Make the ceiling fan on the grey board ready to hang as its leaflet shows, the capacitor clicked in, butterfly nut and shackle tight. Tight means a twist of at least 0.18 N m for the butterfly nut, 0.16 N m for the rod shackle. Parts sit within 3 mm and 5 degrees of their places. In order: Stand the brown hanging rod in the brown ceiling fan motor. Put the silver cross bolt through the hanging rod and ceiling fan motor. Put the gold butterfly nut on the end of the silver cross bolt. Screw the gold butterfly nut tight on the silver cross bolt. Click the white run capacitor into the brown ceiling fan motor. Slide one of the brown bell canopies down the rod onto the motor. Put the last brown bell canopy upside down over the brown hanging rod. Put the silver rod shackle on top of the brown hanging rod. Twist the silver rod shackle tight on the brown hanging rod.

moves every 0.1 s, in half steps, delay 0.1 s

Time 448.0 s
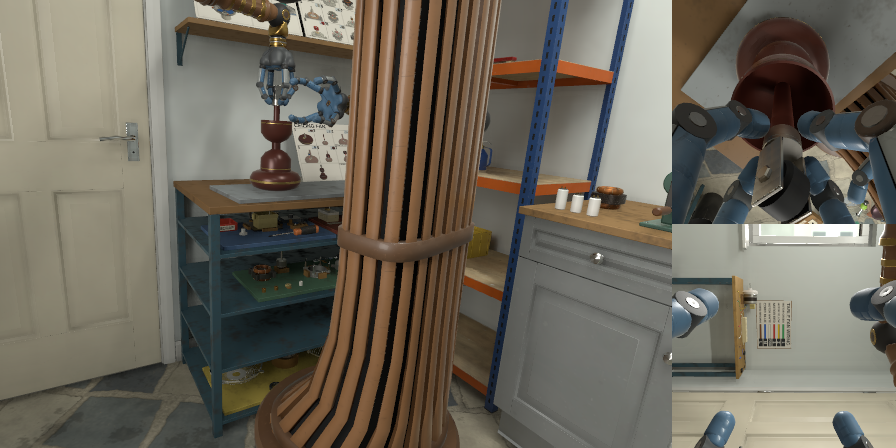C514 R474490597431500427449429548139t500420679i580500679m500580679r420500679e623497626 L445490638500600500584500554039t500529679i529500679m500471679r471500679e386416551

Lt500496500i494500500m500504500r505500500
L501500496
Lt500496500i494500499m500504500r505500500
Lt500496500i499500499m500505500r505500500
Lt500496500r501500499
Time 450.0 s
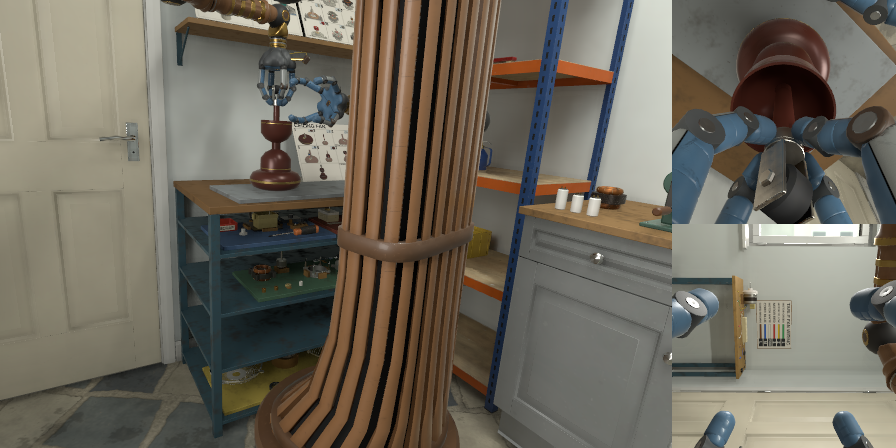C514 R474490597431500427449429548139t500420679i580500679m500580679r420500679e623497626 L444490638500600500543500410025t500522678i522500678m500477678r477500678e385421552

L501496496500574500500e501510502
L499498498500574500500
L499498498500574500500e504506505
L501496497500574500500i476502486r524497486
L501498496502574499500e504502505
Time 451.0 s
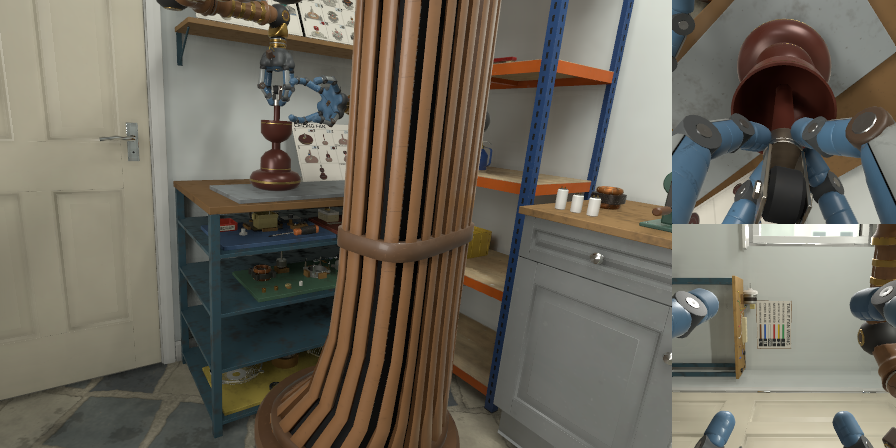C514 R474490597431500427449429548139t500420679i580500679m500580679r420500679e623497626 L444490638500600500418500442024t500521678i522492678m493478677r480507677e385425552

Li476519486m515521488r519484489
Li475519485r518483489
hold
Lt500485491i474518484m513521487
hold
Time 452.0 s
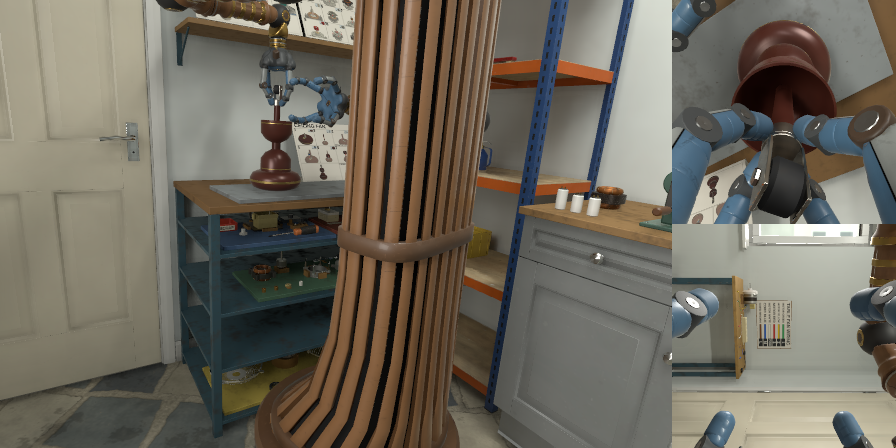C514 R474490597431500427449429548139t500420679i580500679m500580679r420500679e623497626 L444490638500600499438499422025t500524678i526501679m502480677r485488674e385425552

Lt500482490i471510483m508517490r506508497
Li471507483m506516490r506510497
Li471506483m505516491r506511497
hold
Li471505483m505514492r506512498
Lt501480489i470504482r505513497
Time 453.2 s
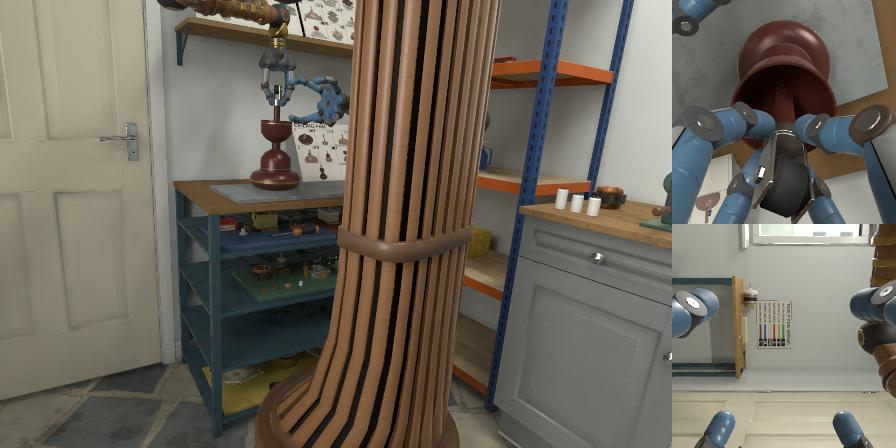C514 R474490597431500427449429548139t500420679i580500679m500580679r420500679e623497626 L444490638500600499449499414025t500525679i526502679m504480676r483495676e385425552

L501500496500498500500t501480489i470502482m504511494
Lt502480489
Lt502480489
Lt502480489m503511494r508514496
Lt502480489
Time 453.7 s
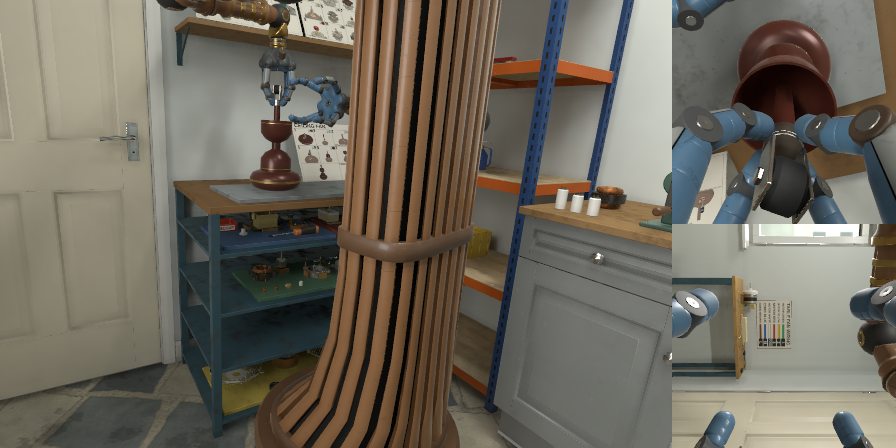C514 R474490597431500427449429548139t500420679i580500679m500580679r420500679e623497626 L444490638500600499451500413025t500525679i525501679m503480677r482496677e385425552

Lt502480489
Lt502480488
L501500496500494500500t502480489i470502482
L501498496500486500500t502480489m504510495
L501498496500488500500t502480489r509514495
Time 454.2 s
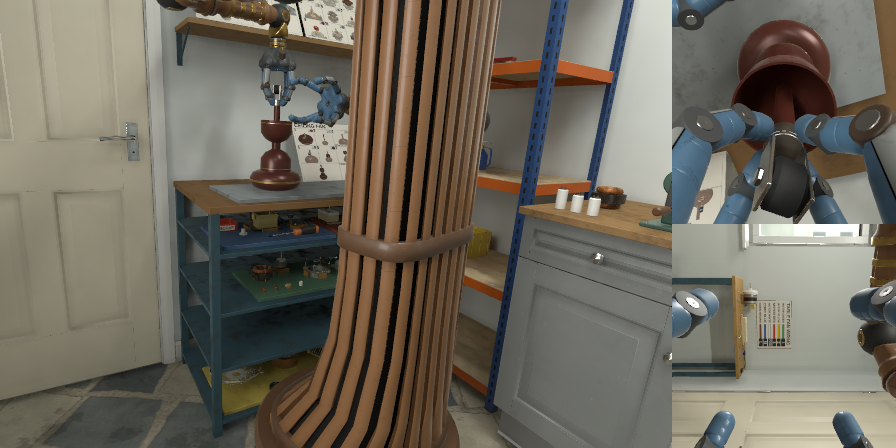C514 R474490597431500427449429548139t500420679i580500679m500580679r420500679e623497626 L444490638500600499453500412025t500525679i525501679m503480677r482496677e385425552

Lt502480489
Lt502480489
Lt502480488i469503481m503512493r510504494
Lt502481488i469504481m503513493r510501494
Lt502481489
Lt502482490r510501495
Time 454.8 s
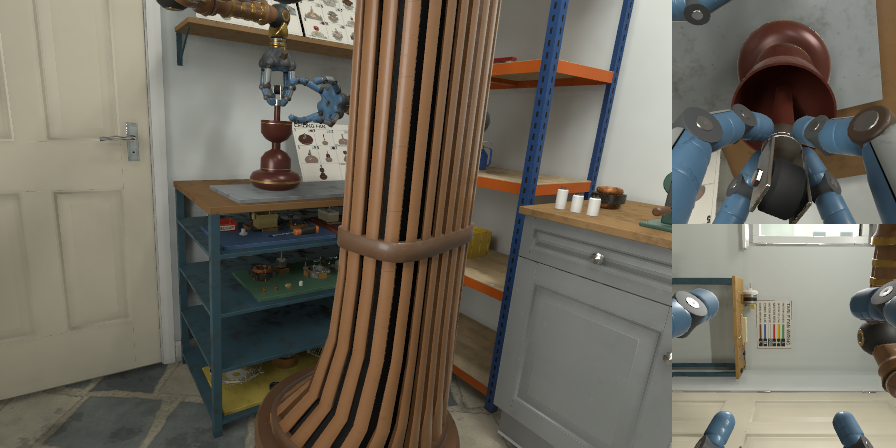C514 R474490597431500427449429548139t500420679i580500679m500580679r420500679e623497626 L444490638500600499457500410025t500523678i525500679m503478677r480505677e385425552

Lt502484491i471505482m503512494r509501496
Lt501488493i477504487m502508496r506500497
Lt501487493r506499497
Lt501486493i475504486
L499500496t501486493i473504484m502509496
Lt501486493
Lt501486493i474505485r507499497
Lt501487493i475505486
Lt501487493m502510496
L501500496500496500500t502484491i471505482m502514493r512499494e503494503
L501500496500490500500t502483490i469505481m502516492r514499493
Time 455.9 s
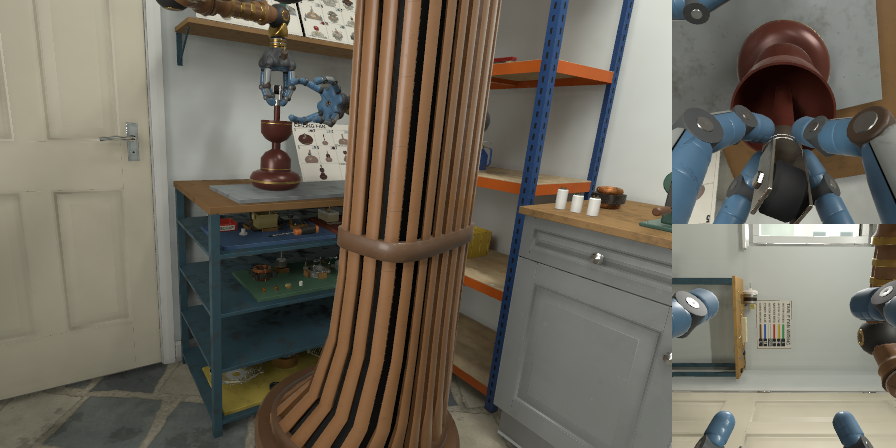C514 R474490597431500427449429548139t500420679i580500679m500580679r420500679e623497626 L444490638500600499457500410025t500523678i524500679m502478678r479503678e385425552

L499500496500488500500t502482490m501517491r515499492
L499500498500492500500t502484491i473505484m501515493r513499494
Lt502483490i471505482m500517491r515499492
Lt502483490
L501500496t502483490
Lt502483490
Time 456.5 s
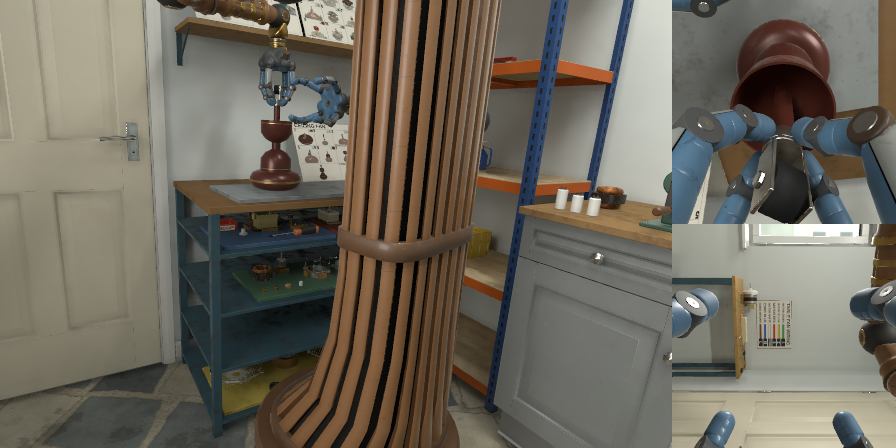C514 R474490597431500427449429548139t500420679i580500679m500580679r420500679e623497626 L444490638500600499464499407024t500522678i524501679m503478677r479501678e385424552

Lt502483490
Lt502483491
Lt502483491
L501500496500496500500t502483491m499517492
L501500497500490500500t502483491r514499493
L501500497500486500500t502484491
Lt503484490m498517491
Lt503484491i470503482
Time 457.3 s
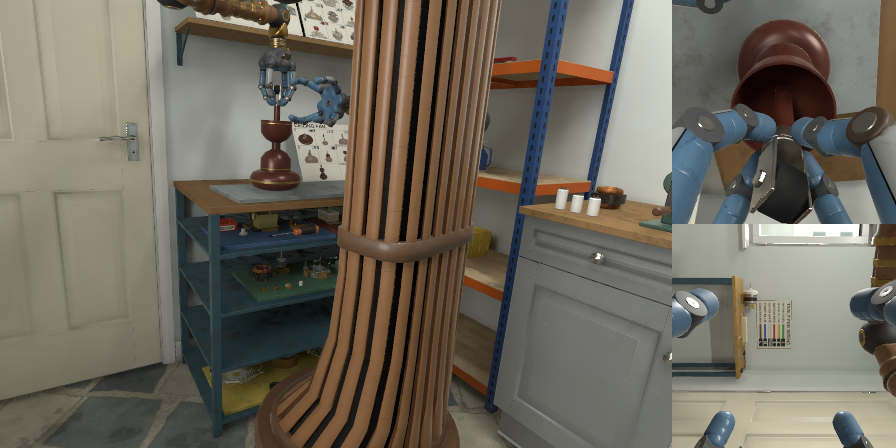C514 R474490597431500427449429548139t500420679i580500679m500580679r420500679e623497626 L444490638500600499470499405024t500522678i524502679m504478678r479500678e385424552

Lt503484491m497517491
Lt503484491
Lt503484491
Lt503484491m496517491
Lt503484491r515501492
Lt503484491i470502481
L499500496500496500500t503484491
L499500496500490500500t503484491
L499500496500486500500t503484491
Lt503484491m495518491
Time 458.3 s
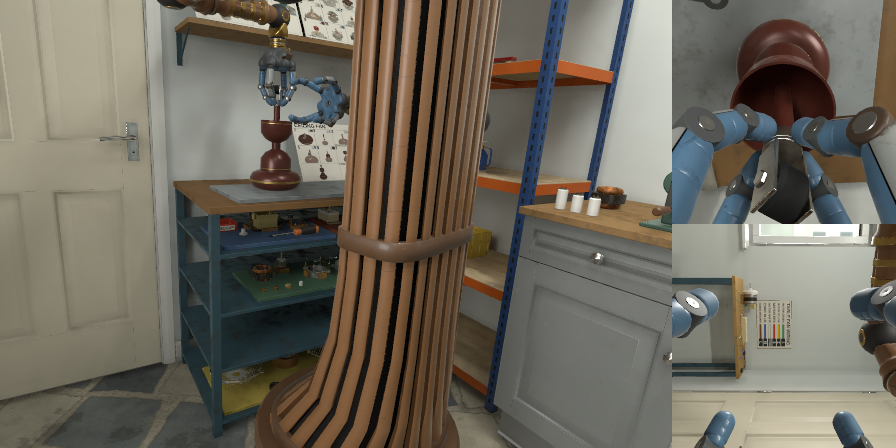C514 R474490597431500427449429548139t500420679i580500679m500580679r420500679e623497626 L444490638500600500475500403024t500522678i524502678m504478677r479500678e385424552

Lt503484491i470501481r516503492
Lt503484491
Lt503484491i470500482
L501500497t503484491m494518491
Lt503484491
Lt503484491
Lt503484491i471499482m494518491
L501500496500494500500t503484491r517504491
L501500496500488500500t503484491m493518490
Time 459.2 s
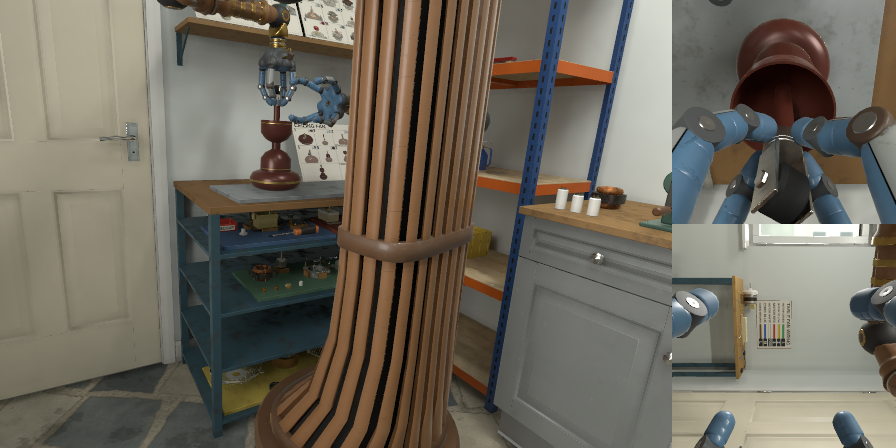C514 R474490597431500427449429548139t500420679i580500679m500580679r420500679e623497626 L444490638500600500477500403024t500522678i523502678m503478678r479500678e385424552

L501500496500486500500t503484491
Lt503484491
Lt503484491i471498481
Lt503484491r517505491
Lt503484491m492518490
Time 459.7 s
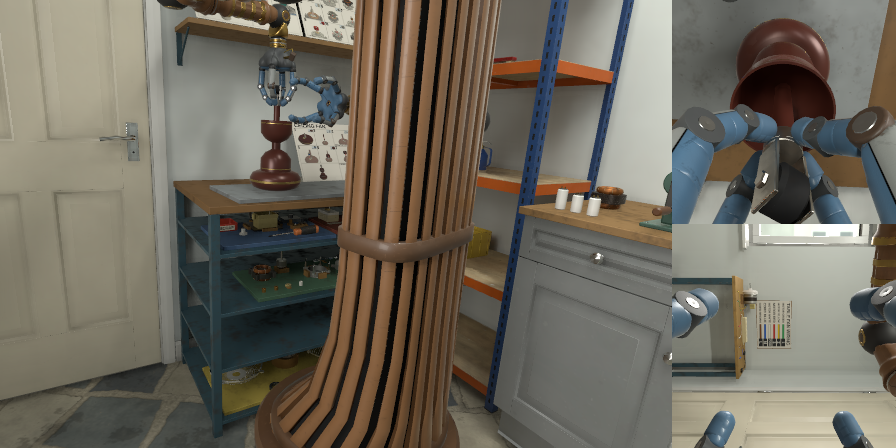C514 R474490597431500427449429548139t500420679i580500679m500580679r420500679e623497626 L444490638500600500483500401024t500522678i523501678m503478678r479500678e385424552

Lt503485491
Lt503484491
Lt503484491m493518491
Lt503484491
Lt503484491
Lt503484491
Lt503484491
Lt503484491i471498482
Lt503484491
Lt503484491r518504490
Lt503484491m493518490
Lt503484491
Lt503484491
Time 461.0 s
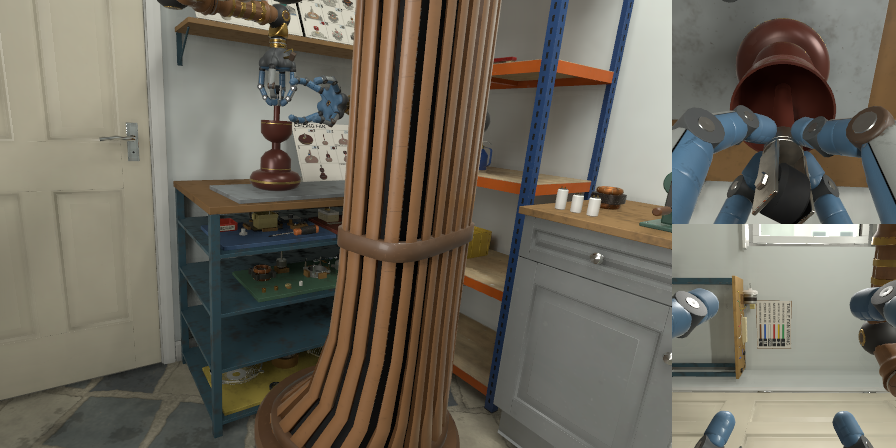C514 R474490597431500427449429548139t500420679i580500679m500580679r420500679e623497626 L444490638500600500483500401025t500522678i523501678m502477678r478501678e385424552

L501500496499500498500t503484491
L501500497499510498500t503484491e503498503
L499500498500520500500t503484491
L501500497500524500500t503484491r519503490
L501500496500520500500t503484491i471500481r519501490
Lt503484491
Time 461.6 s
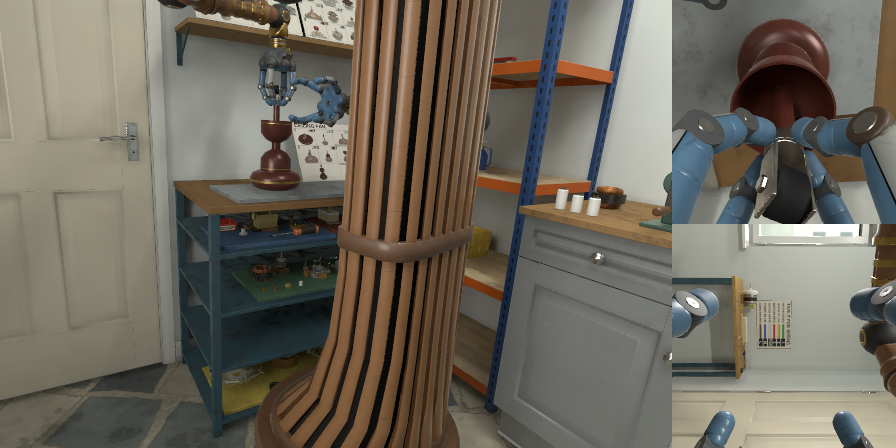C514 R474490597431500427449429548139t500420679i580500679m500580679r420500679e623497626 L444490638500600499470499405024t500522678i521499678m498478678r477503679e385424552

Lt503484491i472502482m498518491r520499490
Lt503484491m499518491r520498490
Lt503484491i472503482
Lt503484491
Lt503484491i472504482m500518490r520497489
Lt503484491
Lt502484491i473504482
L501500497499502498500t502484491i473504483r520496490
L499500498499508498500t502484491
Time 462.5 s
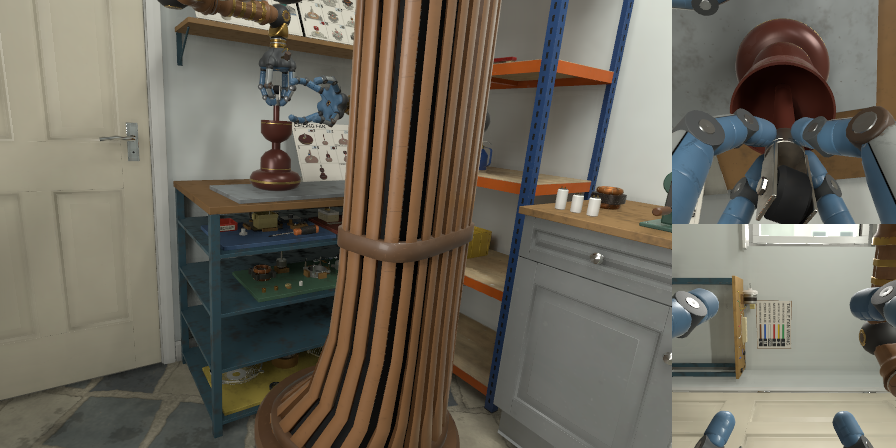C514 R474490597431500427449429548139t500420679i580500679m500580679r420500679e623497626 L444490638499600500466499406024t500522678i521499677m498477677r477503679e385424552

L499500496499514498500t502484491m500518491
L501500496502516499500t502484491i473505483m501518491
L501500496502514499500t502484491i472505482r520495489
Lt502484491
Lt502484491i473506483r521495489
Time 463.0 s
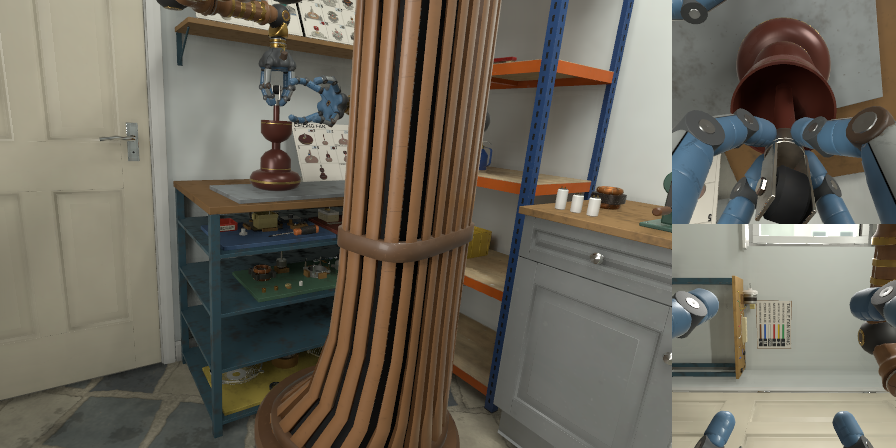C514 R474490597431500427449429548139t500420679i580500679m500580679r420500679e623497626 L444490638500600500455500411025t500522678i521499678m498477678r477502679e385424552

Lt502484491i474506483m501519490
Lt502484491r520494489
Lt502484491m501519490
Lt502484491
Lt502484491
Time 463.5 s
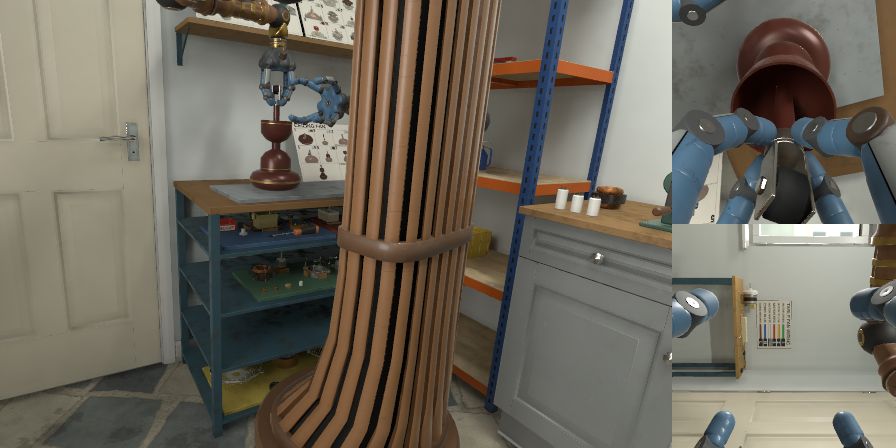C514 R474490597431500427449429548139t500420679i580500679m500580679r420500679e623497626 L444490638500600500455500411025t500522678i521499678m499477678r477501678e385425552

Lt502485491i474506483m501519490
Lt502488493i478506486m501515493r516494492
L501502497500496500500t502490495i481506489m501511495r512494495
L501502497500492500500t501492496i484505491m500509496r509494496
L501500496497490499500t501493497i486504493m500507497r508495497
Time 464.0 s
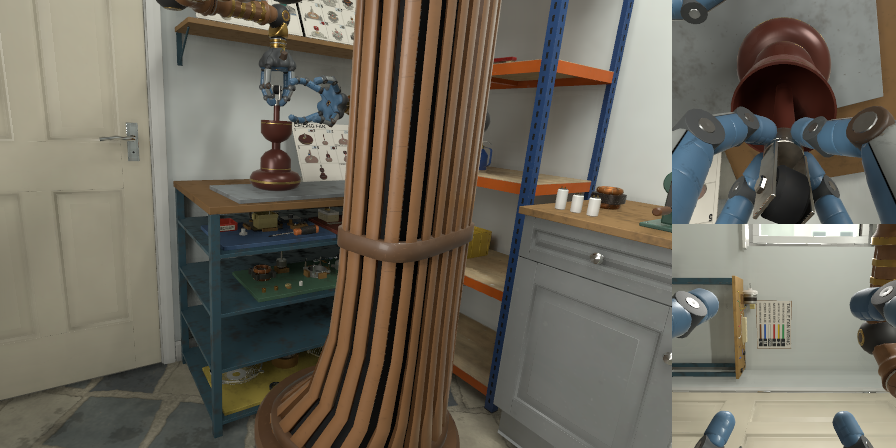C514 R474490597431500427449429548139t500420679i580500679m500580679r420500679e623497626 L444490638500600500457500410025t500522678i522500678m500477678r477500679e385425552

L501500496497492499500t501494497i487503494m500506498r508496497
Lt501495497i488503494r507498497
Lt501495497i489502494m499505498
Lt501495498r506499497
Lt501495498i490502495
Lt501496498m498504498
Lt501496498r505499498
Lt501496498
Lt501496498
L499502496500498500500t501496498
L499502496500494500500t501496498e499496498
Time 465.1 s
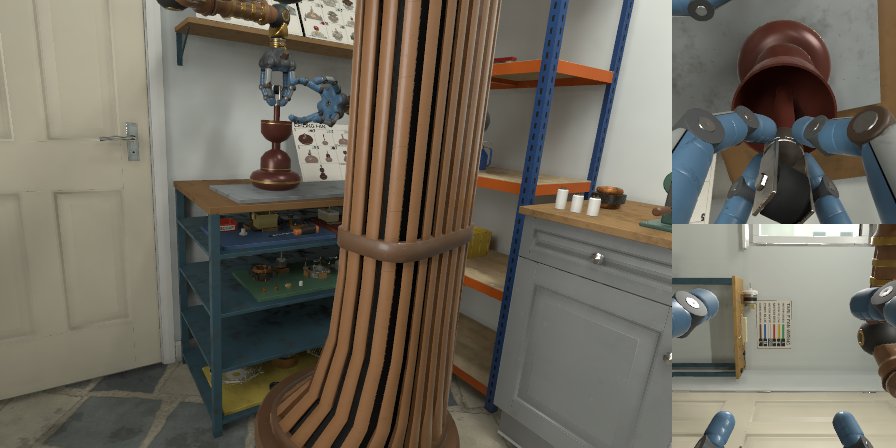C514 R474490597431500427449429548139t500420679i580500679m500580679r420500679e623497626 L444490638500600499461499408027t500523678i523501678m501476678r477500679e385425552

L499502496500490500500t501496498i491501496
L499502496500488500500
L499500498500490500500
L499500498500494500500
hold
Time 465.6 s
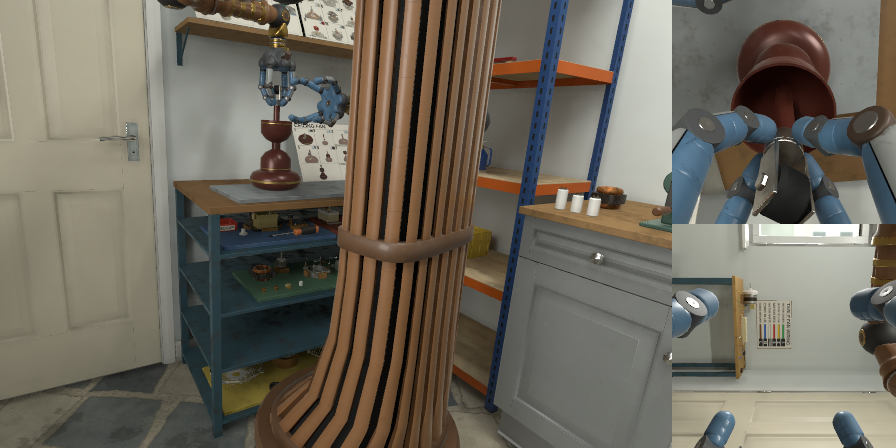C514 R474490597431500427449429548139t500420679i580500679m500580679r420500679e623497626 L444490638500600499468499405027t500523678i523501678m501476678r477499679e385424552

hold
Lt501496498i491500495r505500497
hold
hold
hold
L499500498502504499500
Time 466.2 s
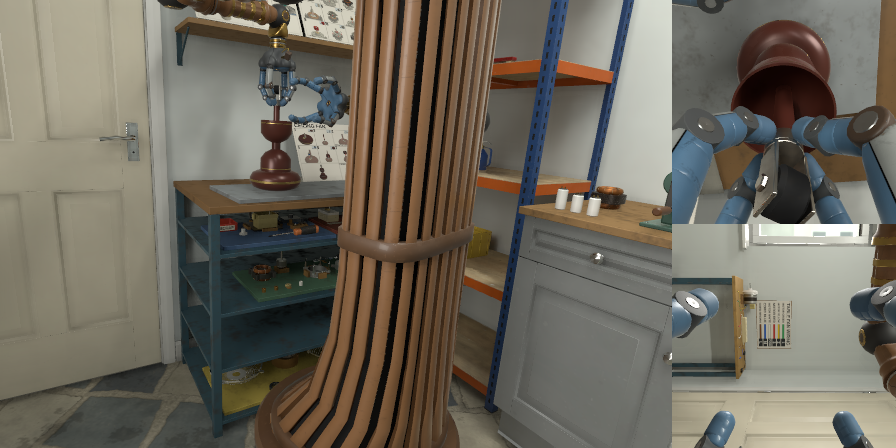C514 R474490597431500427449429548139t500420679i580500679m500580679r420500679e623497626 L444490638500600499469499405027t500523678i523500678m500476678r476500678e385424552

L499500498502506499500
L499500498500504500500
hold
hold
Lt500498499i496501498m500502499r503500499
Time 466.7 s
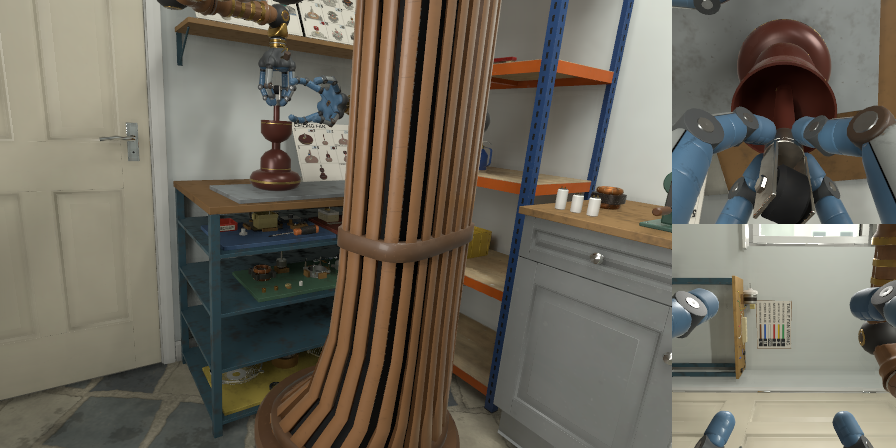C514 R474490597431500427449429548139t500420679i580500679m500580679r420500679e623497626 L444490638500600499466500406026t500523678i522500678m500476678r476500678e385424552

Lt500499500i500500501m500501500r501500500
Lt500501500i501500500m500499500r499500500
Lt500502500i501500500m500498500r498500500
Lt500503500i502500499m500497500r497500500
Lt500503500i503500500m500497500r497500500
Lt500509500i510500500m500491500r491500500
Lt500509500i510500500r491500500
hold
